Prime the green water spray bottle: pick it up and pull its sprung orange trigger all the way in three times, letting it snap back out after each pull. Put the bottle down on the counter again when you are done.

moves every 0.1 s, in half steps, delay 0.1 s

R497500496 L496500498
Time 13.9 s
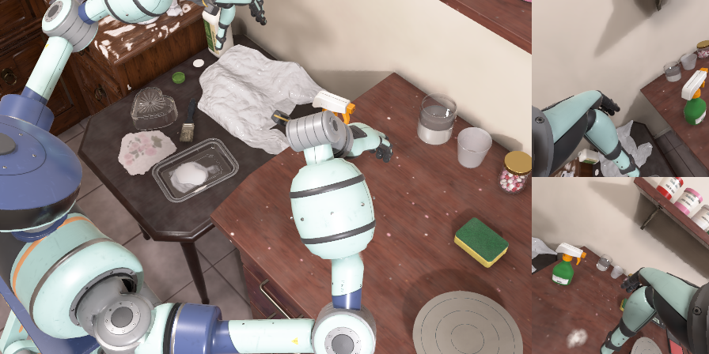C553 R523747443500600499576501565096t515488623i521606624m504606625r487607622e512749362 L469745538501600500424501435096t515512623i521394624m504394625r487393622e376734535

R495500502504504500500 L506502492500498500500t500497501i500503501m500504500r500504500
R488502510513508500500e500502496 L522506482500496500500t500493501i500507501m500507500r500507500
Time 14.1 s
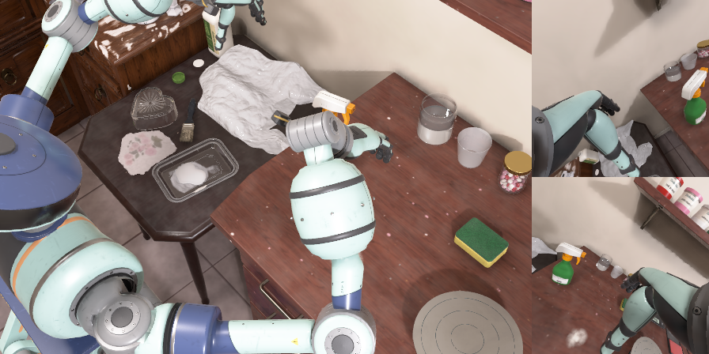C553 R523747443500600499576501565096t515488623i521606624m504606625r487607622e512749362 L469745538501600501424501434096t515512623i521394624m504394625r487393622e376734535

R483506516521514502500e499500493 L537508469500494500500t500490501i500510501m500510500r500510500
R482508518528518503500 L547510463500492500500t500489500i500510500m500511500r500510500
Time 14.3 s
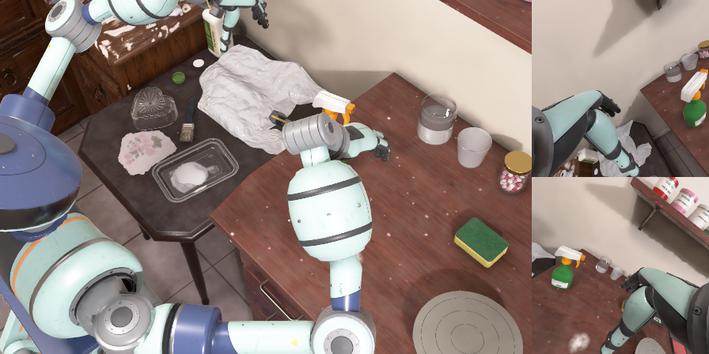C553 R522748445500600505579497562096t515488623i521606624m504606625r487607622e512749361 L472746536501600500426501433092t515507624i521400626m504399625r487399622e378734535

R479510521530520502500 L551512460500492500500t500490500i500510500m500511500r500511500
R478512522530520502500 L551514460500492500500t500490500i500510500m500511500r500511500
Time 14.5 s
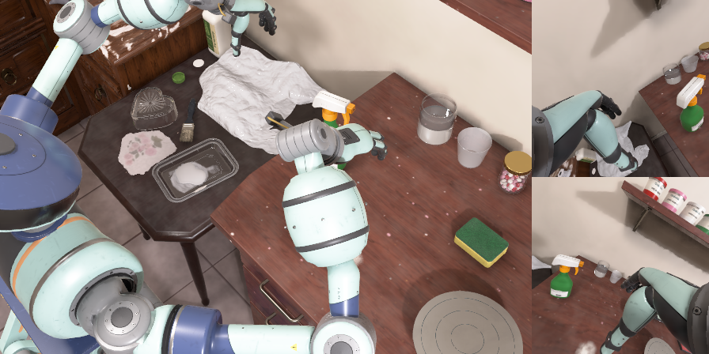C553 R520749448500599515583492555096t515488623i521606624m504606625r487607622e512749359 L478747533501600500428501431078t515500624i521407625m504406625r488405622e383734533

R478512527529520501500 L550512462500492500500i500503500m500502500r500506500
R478512527530520502500 L550512462501492498500t501482499i500509500m500505500r500504500
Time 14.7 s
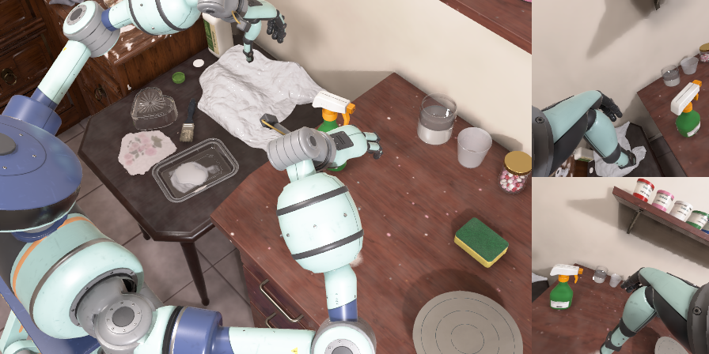C553 R519750450501597523586488550096t515488623i521606624m504606625r487607622e512751358 L482748530500600500429500429069t515495624i521412626m504411625r488411622e389733530

R478510527530520503500 L550512462501494498500t500498500i500501500m500502500
R478512527530520503500 L551514460500494500500t500495500i500504500m500503500
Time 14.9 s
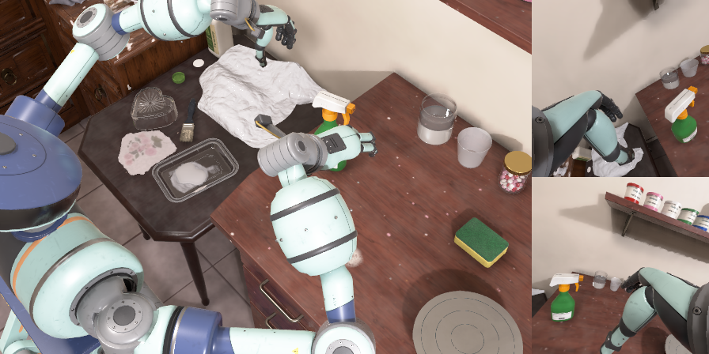C553 R516752454503593535590482540096t515488623i521606624m504606625r487607622e512754358 L489750525501600500432501427055t516485624i521416626m504414625r488414622e395733527

R479512530529520501500 L551514460500492500500t499506500i500499500
R481514529529520501500 L550514462500492500500e561500448
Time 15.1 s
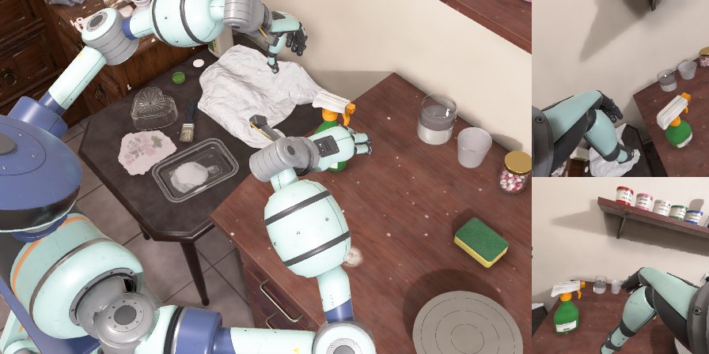C553 R514753458505589545593479531096t515488623i521606624m504606625r487607622e512756360 L495752521500600500433500425056t515486624i521417626m504415625r488415622e400733523

R481514531529520501500 L551512460501492498500i500499500
R481514531529520501500 L550512462501492498500t500502500
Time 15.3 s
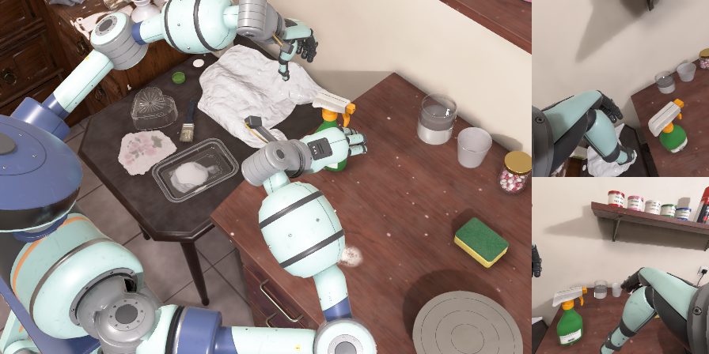C553 R513754461508584553595477522096t515488623i521606624m504606625r487607622e512758362 L501753518500600500436500423059t515489624i521417626m504415625r488415622e406733519

R481514531530520502500 L550514462501492498500
R482514531530520502500 L548518461500492500500
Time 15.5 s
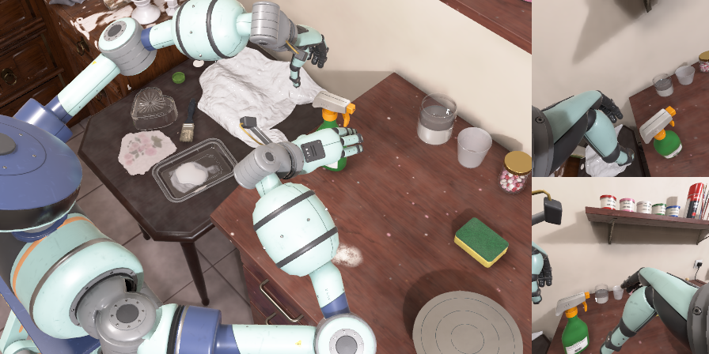C553 R511756465512578561596475512096t515488623i521606624m504606625r487607622e512761365 L506755514500600500438500422060t515490624i521416626m504415625r488415622e411732514

R486512529526518502500 L542518465500492500500e557502430
R488510525521516502500 L536516468500492500500e544500433
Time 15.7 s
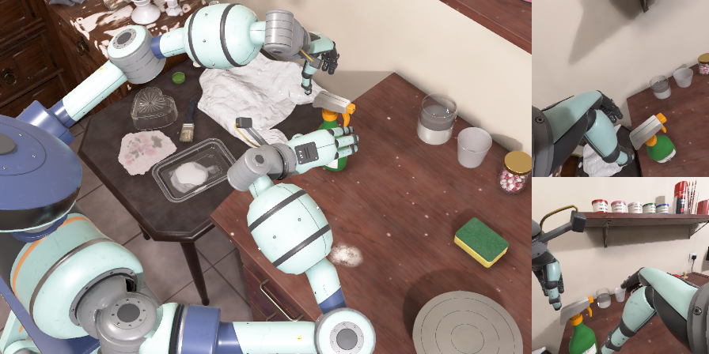C553 R510757468517571568597475502096t515488623i521606624m504606625r487607622e512764368 L512757511500600500440500420060t515490624i521416626m504415625r488415622e416732508

R490506520517512502500e499510524 L525508477501494498500e537498443
R491506513513508500500e499500515 L513508482501494498500
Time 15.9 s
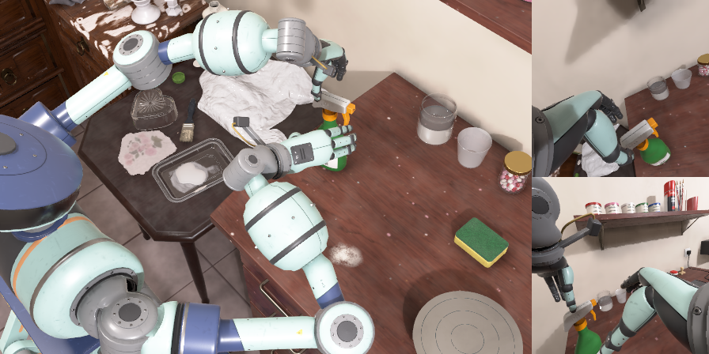C553 R509758471520566572597476495096t515488623i521606624m504606625r487607622e512766372 L516759508499600500443499418060t515490624i521416626m504415625r488415622e420731502

R495500506e499498506 L504504488
R495500502e499506506
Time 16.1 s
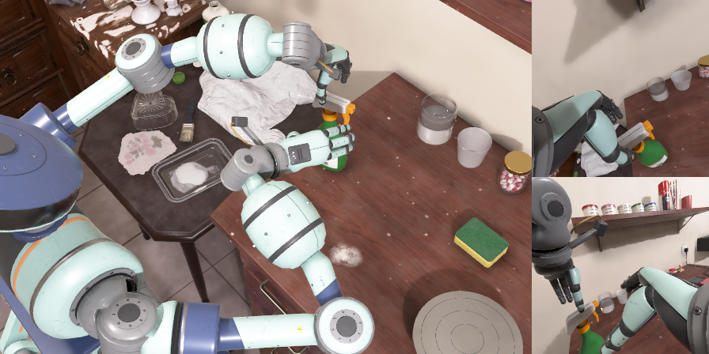C553 R509759473522563574597476492096t515488623i521606624m504606625r487607622e512766373 L518759507500600500444500417060t515490624i521416626m504415625r488415622e422731499

R498496499502500501500e498502504
R496502498
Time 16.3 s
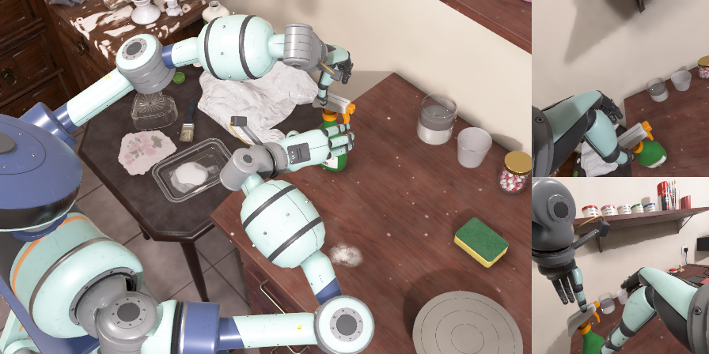C553 R509758473522563575597476492096t515488623i521606624m504606625r487607622e512765374 L518759506500600500444500417060t515490624i521416626m504415625r488415622e422730498

hold
L495500497
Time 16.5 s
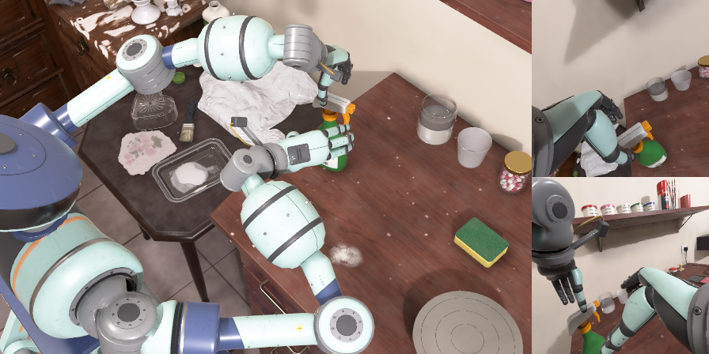C553 R509758473522563575597477492096t515488623i521606624m504606625r487607622e512765373 L518759506500600500444500417060t515490624i521416626m504415625r488415622e422731498

L495500497
hold
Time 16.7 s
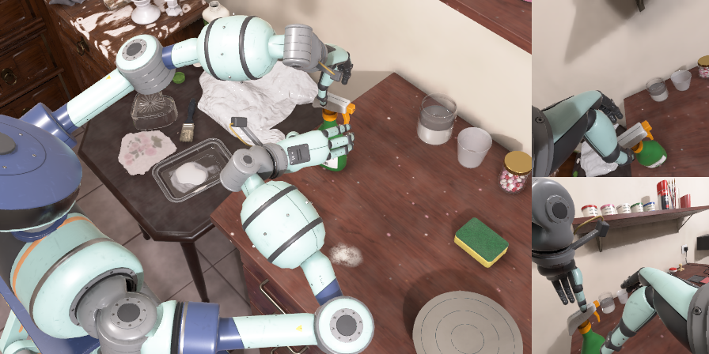C553 R509758473522563575597477492096t515488623i521606624m504606625r487607622e512765373 L518760506500600500444500417060t515490624i521416626m504415625r488415622e422731498

R495496497
hold
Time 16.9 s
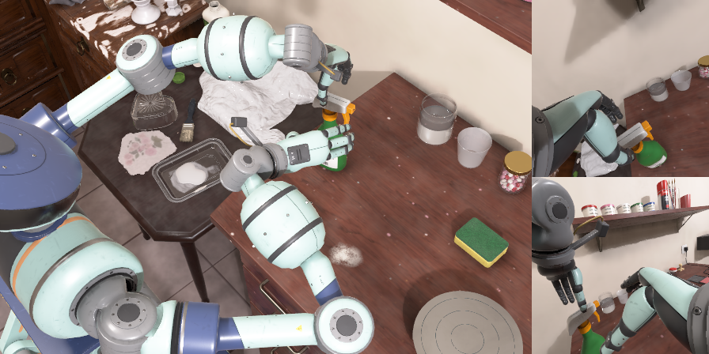C553 R509758473522563575597477492096t515488623i521606624m504606625r487607622e512765373 L518760507500600500444500417060t515490624i521416626m504415625r488415622e422731498

hold
hold
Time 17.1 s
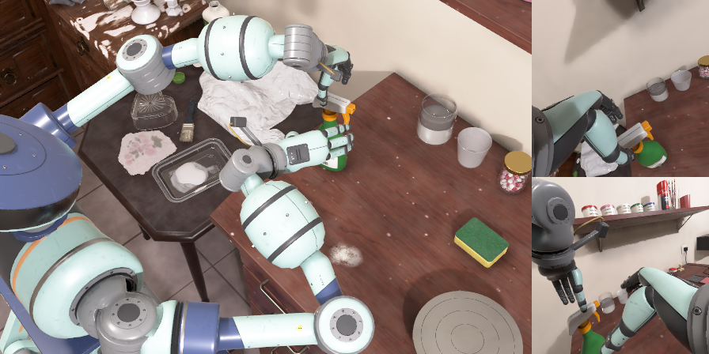C553 R509758473522563575597477492096t515488623i521606624m504606625r487607622e512765374 L518760507500600500444500417060t515490624i521416626m504415625r488415622e422731498

L496518500t500498500i500501500m500502500r500502500
L496536503t500495500i500504500m500505500r500505500
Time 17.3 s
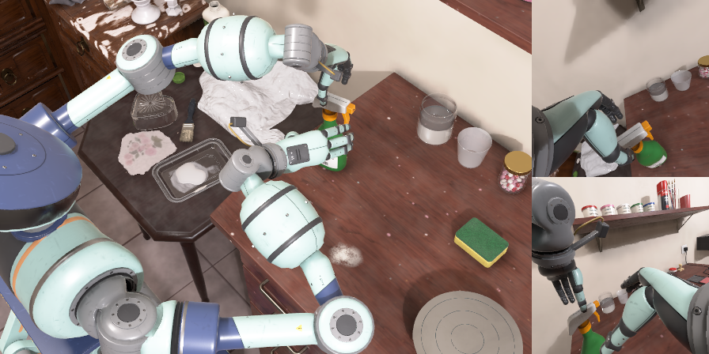C553 R509758473522563575597477492096t515488623i521606624m504606625r487607622e512765374 L518760507500600500444500417060t515490624i521416626m504415625r488415622e422731498

L496544503500498500500t500495500m500505500r500505500
L496538500t500495500i500505500m500505500r500505500
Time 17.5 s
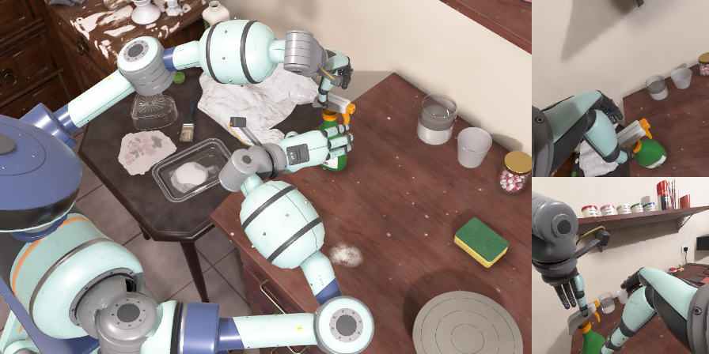C553 R509758473522563575597477492096t515488623i521606624m504606625r487607622e512765374 L518763507500600500444500417057t515489624i521417626m504417625r488417622e422733500

L495528497t500496500i500505500m500505500r500505500
L495516497t500496500i500505500m500505500r500505500
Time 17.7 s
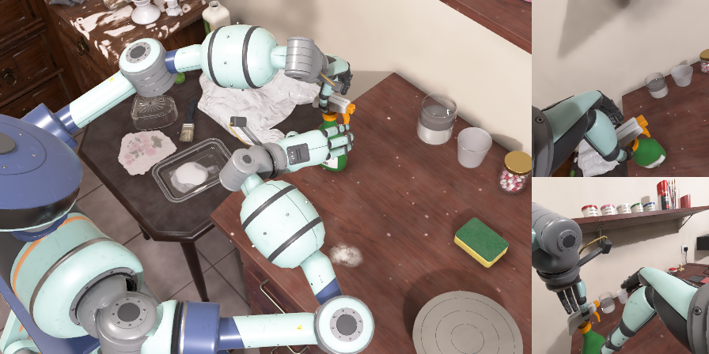C553 R509758473522563575597477492096t515488623i521606624m504606625r487607622e512765374 L518768508500600500445500416049t515485624i521421626m504421625r488421622e422735501

L496508496t500496500i500506500m500505500r500505500
Lt500496500i500506500m500505500r500505500
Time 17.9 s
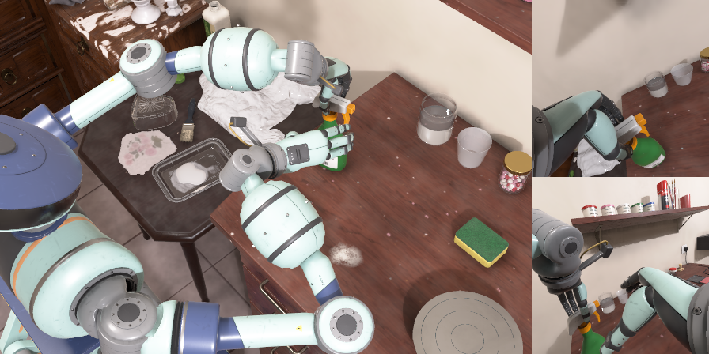C553 R509758473522563575597477492096t515488623i521606624m504606625r487607622e512765374 L518770507500600500445500416043t515483624i521424626m504425625r488424622e422736501

L495500497t500496500i500506500m500505500r500505500
Lt500496500i500506500m500505500r500505500
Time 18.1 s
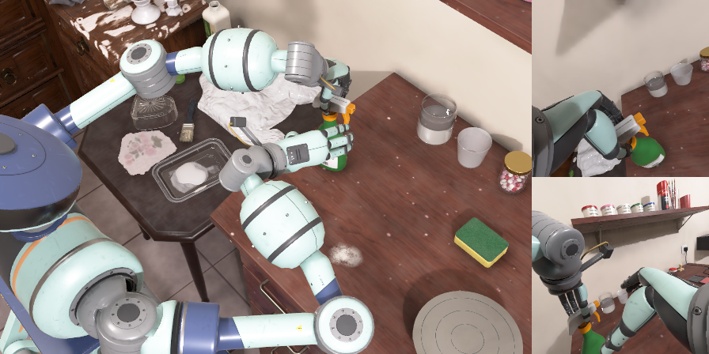C553 R509758473522563575597477492096t515488623i521606624m504606625r487607622e512765374 L518770507500600500445500416039t515481624i521428626m504427625r488426622e422737501

Lt500496500i500506500m500505500r500505500
Lt500496500i500506500m500505500r500505500
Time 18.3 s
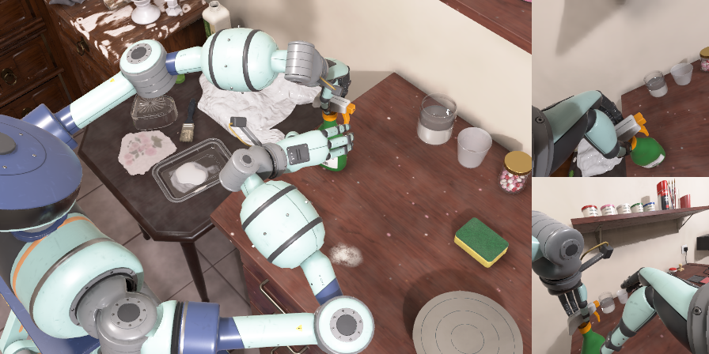C553 R509758473522563575597477492096t515488623i521606624m504606625r487607622e512765374 L518770507500600500445500416033t515479624i521431626m504430625r488430622e422737501

Lt500496500i500506500m500505500r500505500
Lt500496500i500506500m500505500r500505500
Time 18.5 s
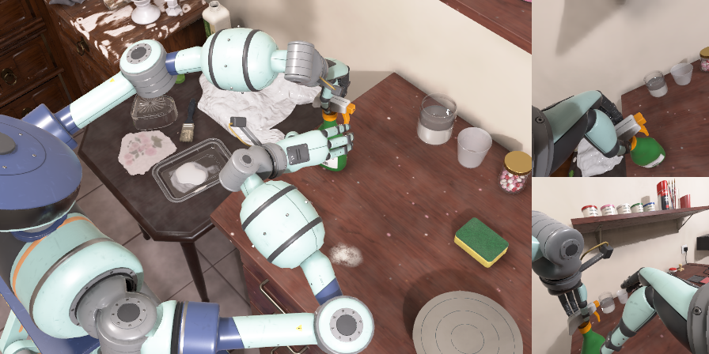C553 R509758473522563575597477492096t515488623i521606624m504606625r487607622e512765374 L518770507500600500445500416026t515476624i521436626m504434625r488434622e422737501

L493498496t500495500i500501500m500505500r500505500
Lt499500500m500505500r500505500
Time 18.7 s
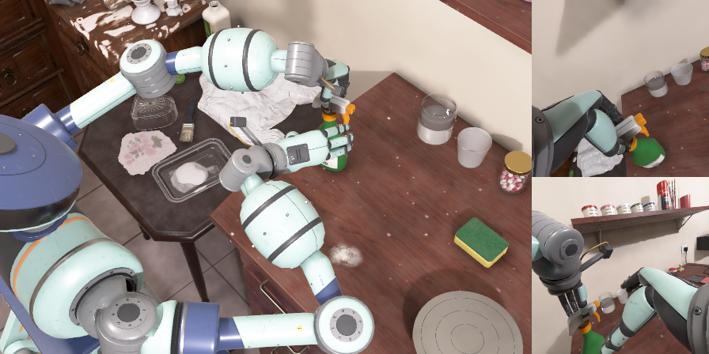C553 R509758473522563575597477492096t515488623i521606624m504606625r487607622e512765374 L518770508500600500445500416022t515474625i521438626m504437626r488437622e422737502

L494498495t500493498i500506498m500502499r500506500
Lt501480494i499514496m500505497r500503499
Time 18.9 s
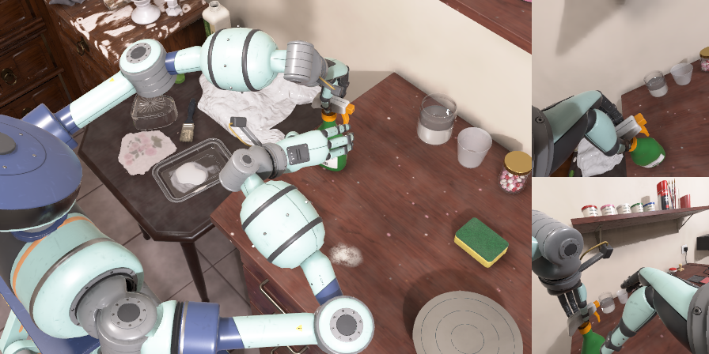C553 R509758473522563575597477492096t515488623i521606624m504606625r487607622e512765374 L518770507500600500445500416022t515475625i521437626m504439626r488439622e422737502

Lt503467488i499520493m500508496r500505498
Lt504464485i499521492m500509496r501506498
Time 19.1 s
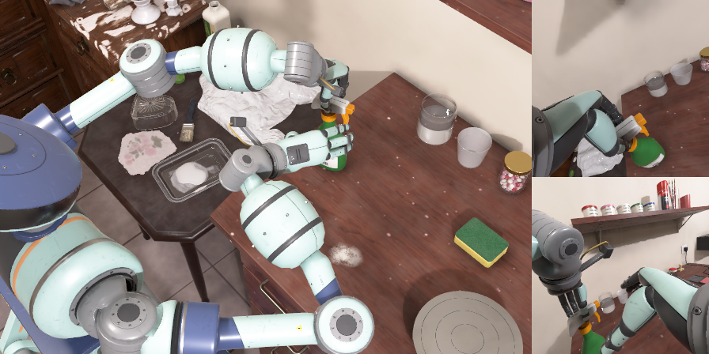C553 R509758473522563575597477492096t515488623i521606624m504606625r487607622e512765374 L518770507500600500445500416019t515474624i521440626m504439625r487440622e422737502

Rm500499500 Lt504464485i499522491m500509496r501505498
Ri498500500m500485500r500492501
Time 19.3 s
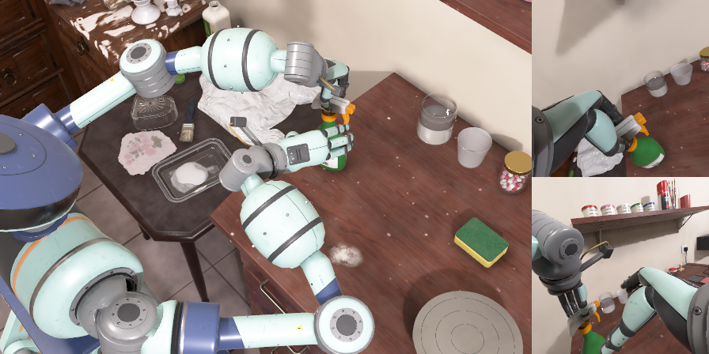C553 R509758473522563575597477492096t515488623i521606624m504606625r487607622e512765374 L518770507500600500445500416018t516472624i521439626m504439625r487440622e422737502

Ri496500500m500453485r500462496 Lt502465485m501509496
Ri495500500m501445465r502437471 Li501523490
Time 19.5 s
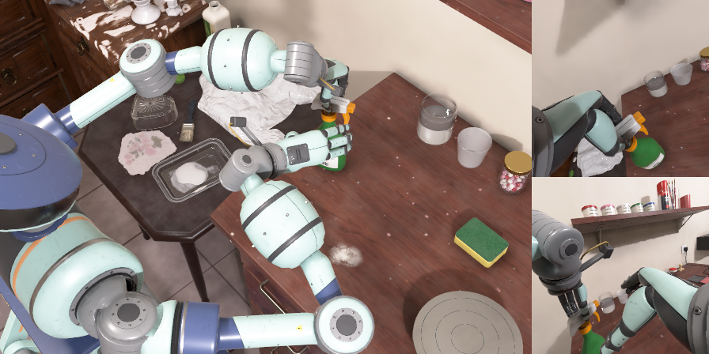C553 R509758473522563575597477492096t515488623i520606624m504596625r487601622e512765374 L518770507500600500445500416018t516472624i519439626m503440625r488441621e422737502

Rm502459453r502447450 L495498497
Ri498500500m502483465r503474454
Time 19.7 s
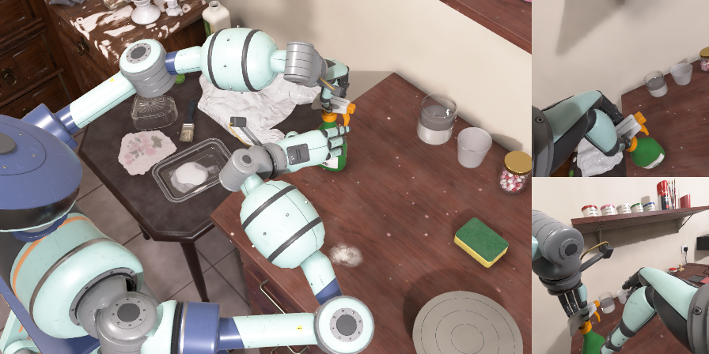C553 R509758473522563575597477492080t515488623i517606624m504560610r487565615e512765374 L518770507500600500445500416018t517472624i522439626m504440625r488441621e422737502

Rr501496473 Li491519492r500505498
Rm501499495r500500491
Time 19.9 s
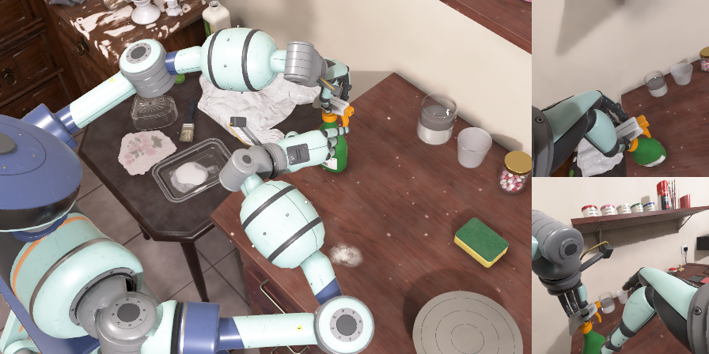C553 R509758473522563575597477492072t515488623i516604624m506545580r490540576e512765374 L518770507500600500445500416018t516474624i530443625m505440625r488439622e422737502

Rr500500496
R496500503503502499500t500503501i500497501m500500499 L495496497t504464485i495521491
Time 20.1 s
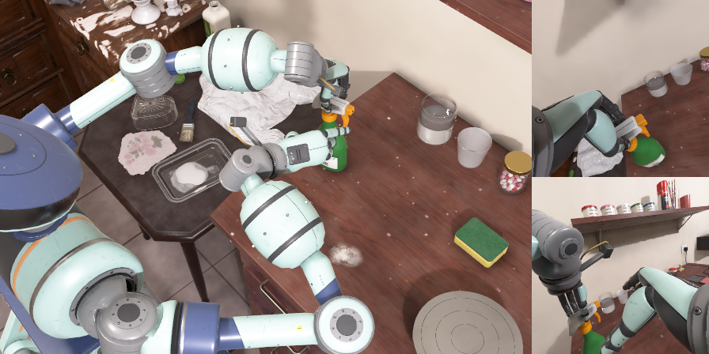C553 R509758473522563575597477492072t515488623i515605624m506544575r490540568e512765374 L518770507500600500445500416018t515473624i524440626m504440625r487439622e422737502

R496504509509506500500t500505501i500496501e497506516 L495490497
R493508519517512502500t500504501i500496501e498506526 L493482496
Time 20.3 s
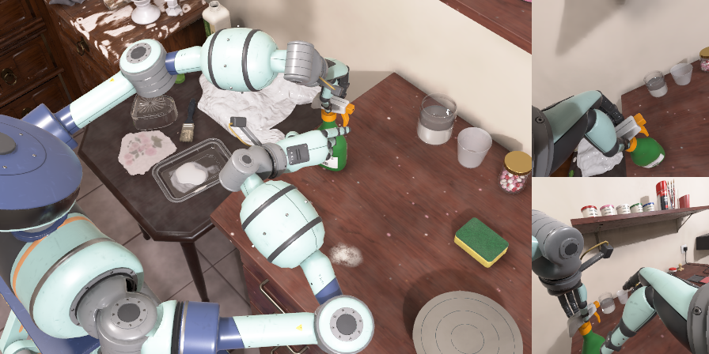C553 R509758473523562575597477490070t515489623i515604624m506544574r490540566e512765374 L518770507500600500445500416018t514473624i521440626m504440625r487440621e422737502

R490510529524518501500t500504501i500495501e497502538 L493472496
R489514537529520501500t500504501e498482546 L493468496
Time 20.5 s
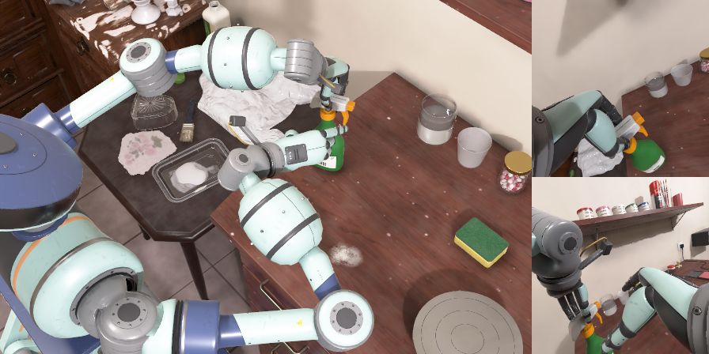C553 R509760476526556578596478484065t515492624i516601625m506544574r490540566e512765376 L518768507500600500445500416018t515472624i519439626m504440625r488441621e422736501

R492508539530520502500t500509502i500491502m500500499r500501499e499432542 L495458497
R496516536530522502500t499500500i500499500m499500500r500501500e496418545 L491468496
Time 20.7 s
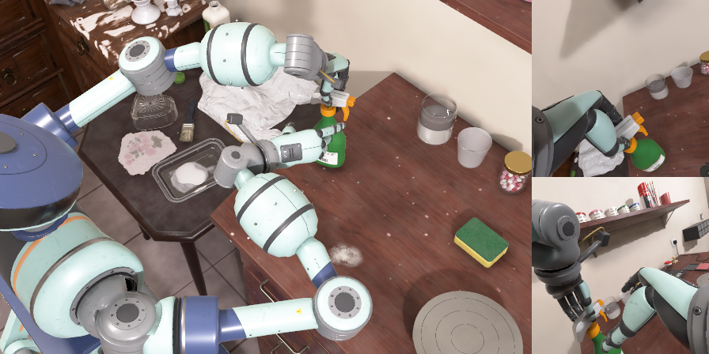C553 R508761481532548582595481475061t515495625i516598626m506544574r490540566e511763380 L518765507500600500445500416018t515472624i519439626m504440625r488441621e422734501

R503508535530522502500t500501499i500500499m500500501e487416554 L494464495
R503510535530522502500t500506501i500493501m500500499r500500499e480436564 L494466495
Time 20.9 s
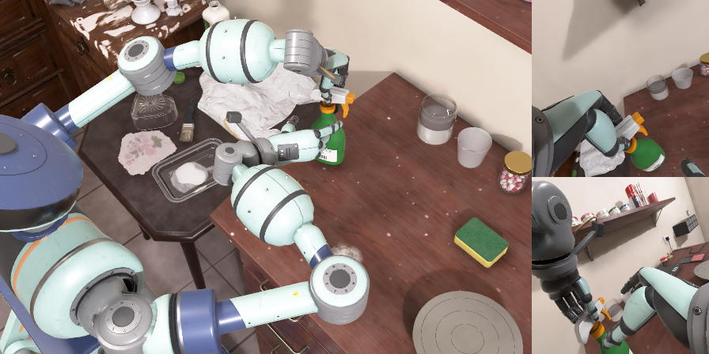C553 R508762485538539584592485465057t515497625i516595626m506544574r490541566e511754385 L518762507500600500445500416018t515472624i519439626m504440625r488441621e422733500

R507516535530522503500t500520501i500480501m500500497r500500497e480468564 L492476494
R510506534530520503500t500499499i500502499m500499500r500499500e477480565 L494466495
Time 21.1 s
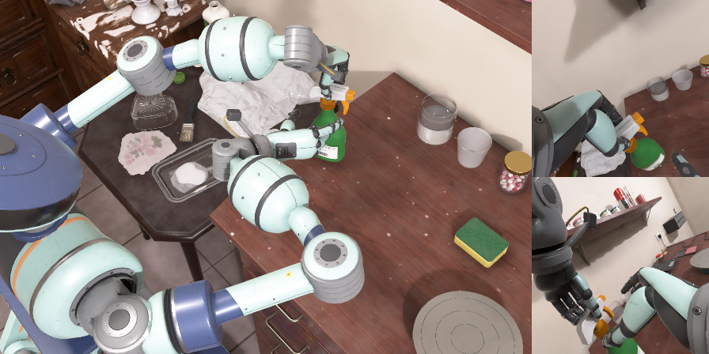C553 R510763489545530584589489456052t515501626i516591627m506544574r490541565e509746391 L518760507500600500445500416018t515472624i519439626m504440625r488441621e422732498

R508506529524516501500t500499500i500501500m500500501e479488556 L494472495500502500500
R505508521518512500500t500488498i500513498m500500502r500500502e482502545 L490482493t505465485i501524490m500508497r500502500
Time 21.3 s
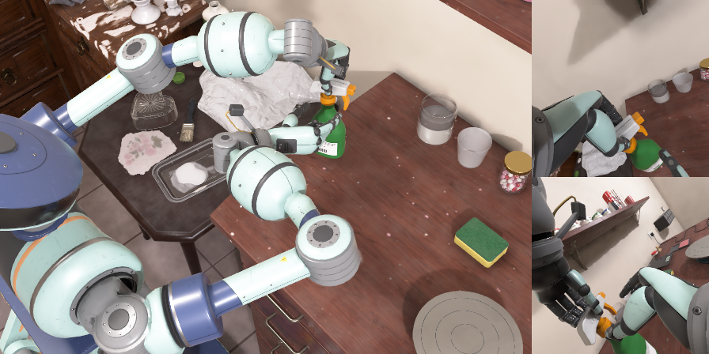C553 R511763492549523584587494451040t515509626i515583627m506543572r490540564e507743397 L518757507500600500445500416018t515472624i519439626m504440625r488441621e422730497

R505500513513510500500t500494499e489508532 L490482493
R501500507508506502500e495514520 L492488494
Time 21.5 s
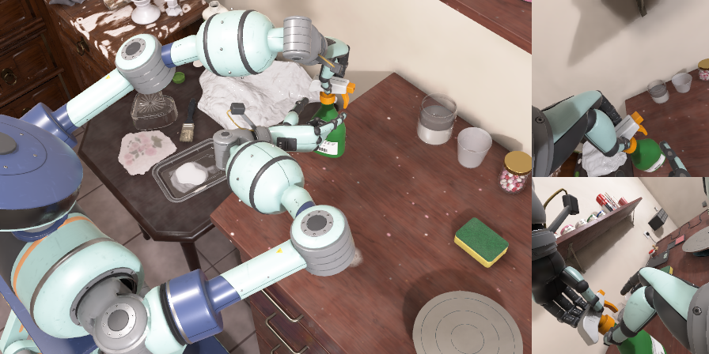C553 R513764495554516583584498446053t515500625i515593626m506543574r490540566e505742401 L518755507500600500444500417018t515472624i516439626m504440625r488442621e422729497

Lr500503499
hold
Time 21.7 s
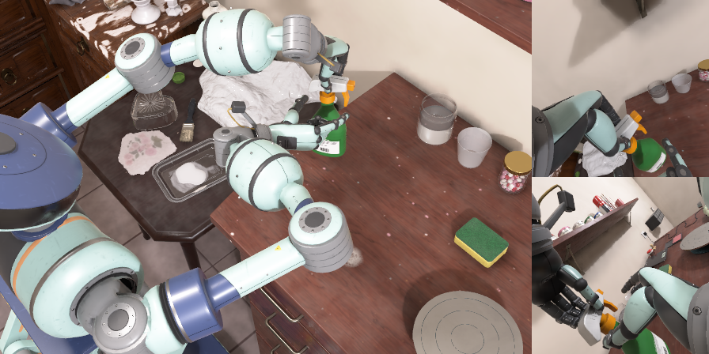C553 R513764495555514582583500444057t515498625i515596625m506543574r490540566e504743403 L518754507500600500444500417018t516472624i516439626m503441625r488443621e422729497

hold
R511504514498490499500t500501500i500496501e497490501 Lt502465485i504525489m501507497
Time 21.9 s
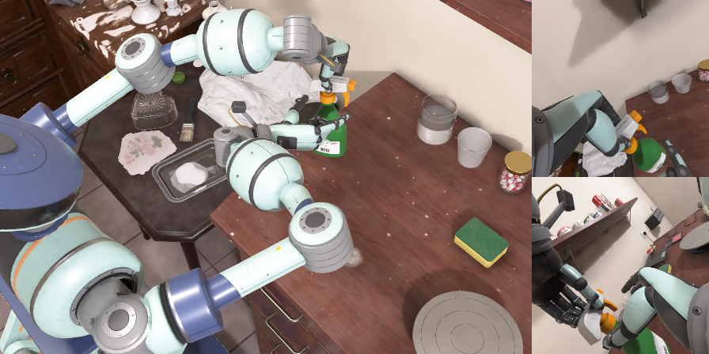C553 R513764495555514582583500444057t515497625i515596625m506543574r490540566e504743403 L518754507500600500444500417018t516472624i516439626m503441625r487444621e422728496

R524510532497480496500t500504500i500493501e498480495
R529508536497480496500i500494500e496480498
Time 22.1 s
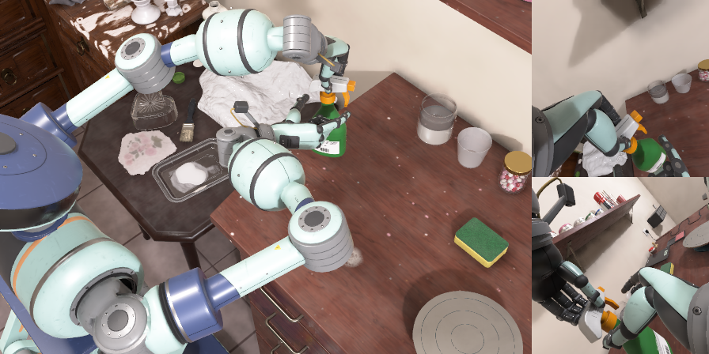C553 R514765497553515583584500446057t515498625i515596625m506543574r490540566e504742403 L518754507500600500444500417018t516472624i517439626m504441625r487444621e422729496

R521506530498486499500t500504500e495490506 L494496495
R508502520t500500499i500501500
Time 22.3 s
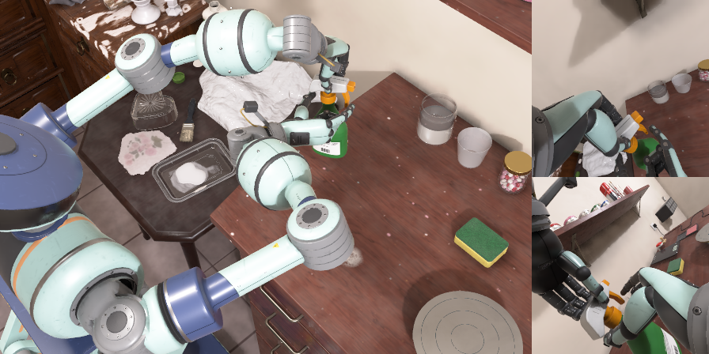C553 R518766502546515588589498454050t515501625i515590626m506543574r490540566e504739402 L518754507500600500444500417018t516472624i519439626m504440625r487443621e422729496

R499500506500496500500t500507500i500494500m500500499r500500499
R496496498500498500500t500501500i500499500m501500500r500499500
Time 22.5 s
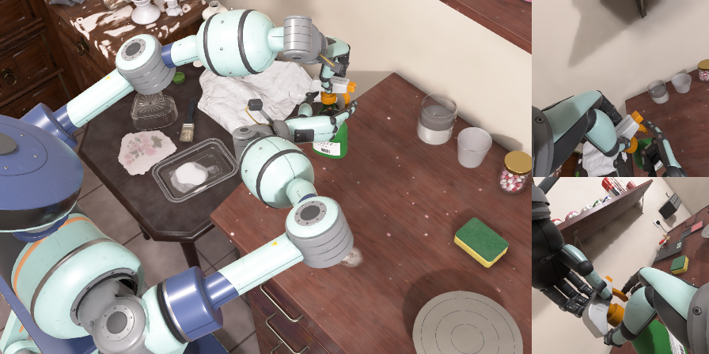C553 R518767504544515588590498456050t515502624i515590626m506543574r490540566e503737402 L518754506500600500444500417018t516472624i519439626m504440625r487443621e422729496

Rt500503500i500499500m501500500r500499500
Rt500501500i500499500m500500501r500500501
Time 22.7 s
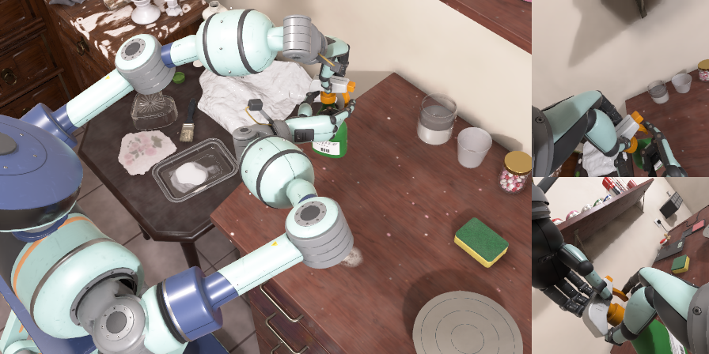C553 R518767504544515589590498456045t515505624i515587625m507543574r490540566e504737402 L518754506500600500444500417018t516472624i519439626m504440625r487443621e422729496

R496496496496496498500t500505500i500494500r500501500
R494496495494492499500t500508500i500491500e498488499
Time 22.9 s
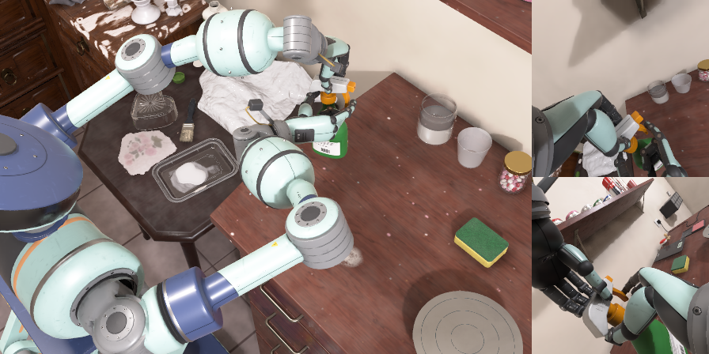C553 R518767504543515589590498456044t515506624i515587626m507543574r490540566e504737402 L518754506500600500444500417018t516472624i519439626m504440625r487443621e422729496

R491496496t500510500i500501500e496486504 Lt501465485m500507497r501503499
R490496497498498499500t500511500i500502500e491488513
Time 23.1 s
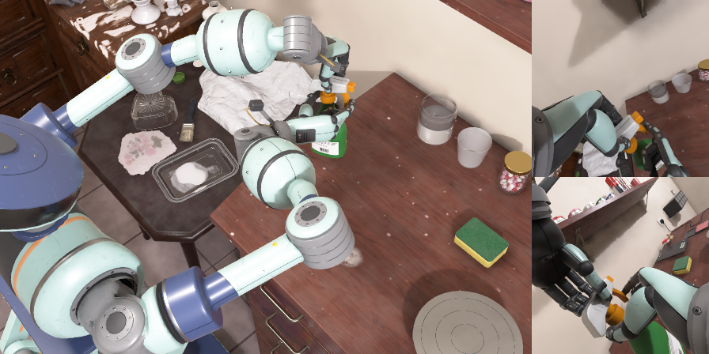C553 R518767504541517590591497459039t515510624i515584626m506543575r490540566e504736401 L518754507500600500444500417018t515472624i519439626m504440625r487443621e422729496

R489498499t500507500i501489500m500500498r500500499
R491498500t501514498i502473497m500500497r500500497
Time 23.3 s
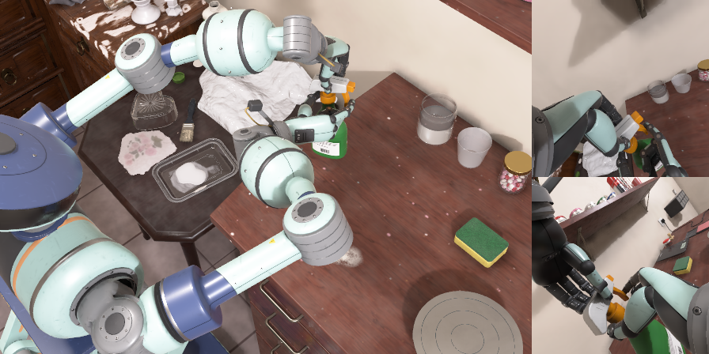C553 R517767504541517590591496459036t515514625i515588625m506543575r490541566e503733401 L518754506500600500444500417018t515472624i519439626m504440625r488443621e422728496

R491498500t502522496i503464494m500500497
R491496500t501524495i503469494m500500497r500500497
